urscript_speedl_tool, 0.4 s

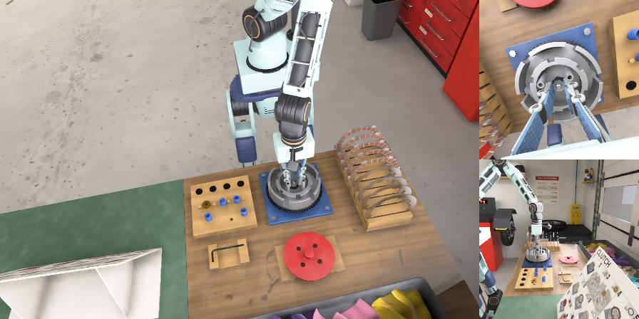R 53 824 575, 0 100 0, -99 0 -13, 20. Base. Camera 903, -10 77 62, 99 13 0

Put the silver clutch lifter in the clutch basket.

speedl(in_tool([0.000, 0.000, 0.003, 0.00, 0.00, 0.00]), a=5)
rq_move(190)
set_base([0.000, 0.000, 0.000])
